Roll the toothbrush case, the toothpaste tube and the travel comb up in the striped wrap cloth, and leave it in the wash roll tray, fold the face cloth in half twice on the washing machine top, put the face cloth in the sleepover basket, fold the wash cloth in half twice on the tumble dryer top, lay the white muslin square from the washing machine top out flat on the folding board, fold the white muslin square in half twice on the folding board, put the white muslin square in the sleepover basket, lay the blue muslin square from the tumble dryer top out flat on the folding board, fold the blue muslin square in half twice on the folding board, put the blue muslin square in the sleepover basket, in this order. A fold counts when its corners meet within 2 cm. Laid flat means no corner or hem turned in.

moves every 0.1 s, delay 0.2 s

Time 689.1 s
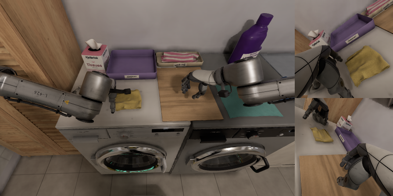C549 R546613355489599510429485569030t515528634i525573635m506574635r489574631e636527290 L462620353499600505514505401070t509508633i516392635m507453581r489457572e381550313 E500549

Lt502490500i500510500
Lt502491500i500510500
Lt502491500i500510500
Lt502490500i500510500
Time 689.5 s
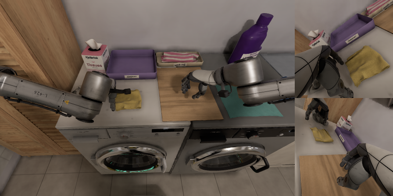C549 R546613355489599510429485569030t515528634i525573635m506574635r489574631e636527290 L463620353499600505514505401051t511496634i516406636m507453581r489457572e381550313 E500549

Lt502490500i500511500
Lt502490500i500510500
Lt501491500i500505500
Lt501492500i500504500
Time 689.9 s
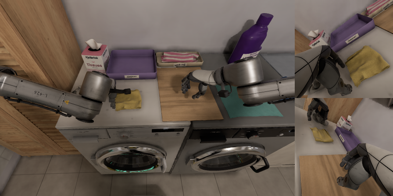C549 R546613355489599510429485569030t515528634i525573635m506574635r489574631e636527290 L463620353499600505514505401032t513484634i516419636m507453581r489457572e381550313 E500549

Lt499502500i500504500
Lt500496499i501510498m500500498r500500498
Lt500499500i500500499m500500499r500500499
Li500499500
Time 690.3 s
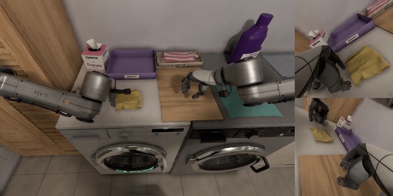C549 R546613355489599510429485569030t515528634i525573635m506574635r489574631e636527290 L462620353499600505514505401024t514479634i517425636m507453580r489456571e381550313 E500549

Lt500494499i500504499m500500499r500500499
Lt500499500i499498501m500500501r500500501
Lt500499500
hold
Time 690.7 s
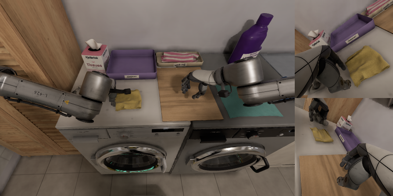C549 R546613355489599510429485569030t515528634i525573635m506574635r489574631e636527290 L462620353499600505514505401016t515474634i517429634m507453579r489456570e381550313 E500549

hold
L500509502499499500500
L501520504499498499500
L502525504499498499500e506515504
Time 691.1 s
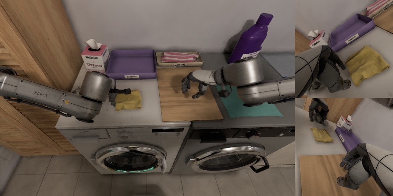C549 R546613355489599510429485569030t515528634i525573635m506574635r489574631e636527290 L463621353499600505514505401020t515474634i516424636m507453580r489457571e381550313 E500549

L501523502499499500500
L500513500
hold
hold
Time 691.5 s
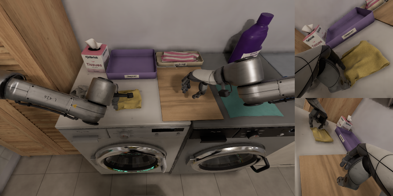C549 R546613355489599510429485569030t515528634i525573635m506574635r489574631e636527290 L463630355499600503517503401019t515474634i516424636m507453580r489457571e383554314 E500549

hold
L500500499
L500502500
L499503500
L499503499
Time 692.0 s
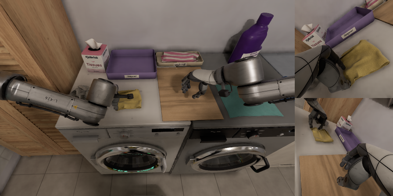C549 R546613355489599510429485569030t515528634i525573635m506574635r489574631e636527290 L463630355500600503517503401019t515474634i516424636m507453580r489457571e383556315 E500549

L499503498
L500504499
L499503499
Lt500501501
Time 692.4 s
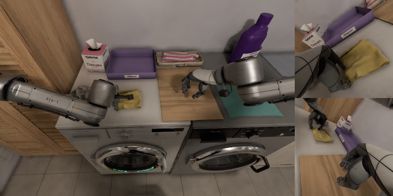C549 R546613355489599510429485569030t515528634i525573635m506574635r489574631e636527290 L463631355500600503517503401019t515474634i516424636m507453580r489457571e383556315 E500549

L499502499
Li501499500
hold
Li500499499
Lt500502500
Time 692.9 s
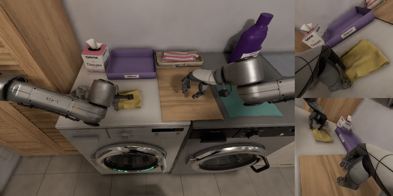C549 R546613355489599510429485569030t515528634i525573635m506574635r489574631e636527291 L463631355500600503517503401019t515474634i517424636m507453580r489457571e383556315 E500549

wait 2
Lt500500501
Lt500499500i500498501
L499502499t500494499i500504500m500500499r500500499
Lt501487497i501512498m500500496r500500497
Lt501481495i502518495
L500502500t501483495i502516495m500500497r500500497
Lt500492498i501508498m500500497r500500497
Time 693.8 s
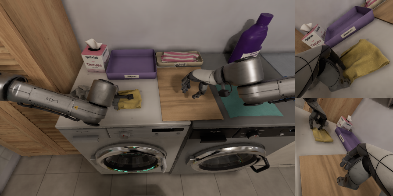C549 R546613355489599510429485569030t515528634i525573635m506574635r489574631e636527291 L463632355500600503517503401012t516468633i517428635m507453579r489456570e383556315 E500549

L500500499t499499500i500502500m500500497r500500497
L499501499t499501501i500499501m500500497r500500497
Lt499502501i500498501m500500497r500499497
L499502499t499504502i499496502m500500497r500499497
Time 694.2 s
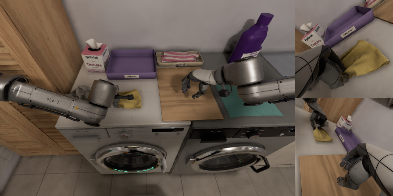C549 R546613355489599510429485569030t515528634i525573635m506574635r489574631e636527290 L463632356500600503517503401000t517458631i518438632m507453574r489456566e383557315 E500549

Lt499505502i499495502r500499499
Li499495502m500499500
L499503500t499505502i499495502m500500502r500500503
Lt499507502i499494502m499500510r500501508
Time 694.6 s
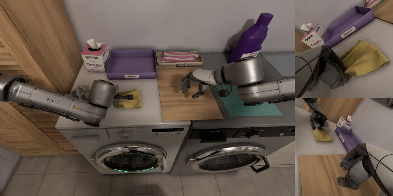C549 R546613355489599510429485569030t515528634i525573635m506574635r489574631e636527291 L463632356500600503517503401000t517460632i518436633m507453571r489455563e383557315 E500549

L499502500t499507502i499495502r500502507
Lt499505501r500501505
Lt499501501i499498501m500500501
L499502500t500495499i500503499m500500499r500499499
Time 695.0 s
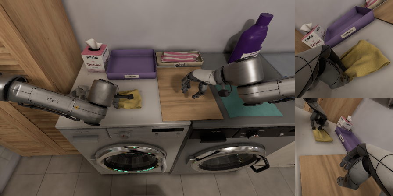C549 R546613356489599510429485569030t515528634i525573635m506574635r489574631e636527291 L463632356500600503517503401004t516464634i517433635m506453580r489457570e383557315 E500549

Lt501491498i501507498m500500496r500500497
Lt501489497i501509497r500500497
Lt501488496i502511497m500500497r500500497
L499502499t500490497m500500497r500500497
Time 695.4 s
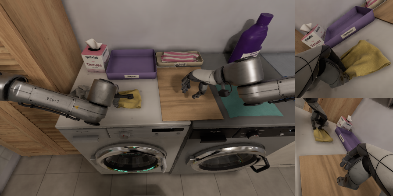C549 R546613355489599510429485569030t515528634i525573635m506574635r489574631e636527290 L463632356500600503517503401000t517458633i517437634m507453578r489457569e383557315 E500549

Lt500491497m500500497r500500497
Lt500491497i501508497m500500497r500500497
Lt500493498i500506498m500500497r500499497
Lt500496499i500504499m500500497r500499497
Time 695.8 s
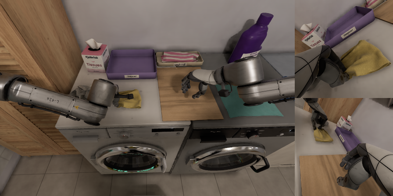C549 R546613355489599510429485569030t515528634i525573635m506574635r489574631e636527290 L463632357500600503517503401000t517458633i518438634m507452574r489457565e383557315 E500549

Lt500497499i500503499m500500497
Lt500498500i500502500m500500497r500499498
L499502499t500497499m500500499r500499500
Lt500492498i501507498
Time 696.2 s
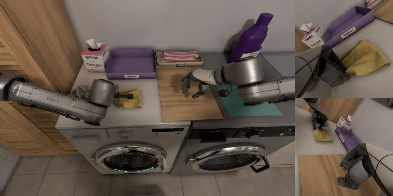C549 R546613355489599510429485569030t515528634i525573635m506574635r489574631e636527290 L463632357500600503517503401000t517458633i517438634m507452570r489456562e383557315 E500549

L499501499t501489497i502510497m500499499r500499500
Lt501489497
Lt501489496r500499499
Lt501489496i502511496m500500499
Lt501489496
Lt501489496i501511496r500500499
Lt501489496
L500499499t501489496
L500495500t501489496
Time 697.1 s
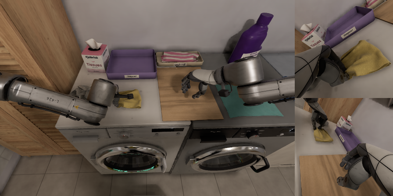C549 R546613355489599510429485569030t515528634i525573635m506574635r489574631e636527290 L463632356500600503517503401000t517457633i518438634m507451568r489453560e383557315 E500549

L500492501t501489496
L501489501t501489496
L502487501t501489496
L502487502t501489496
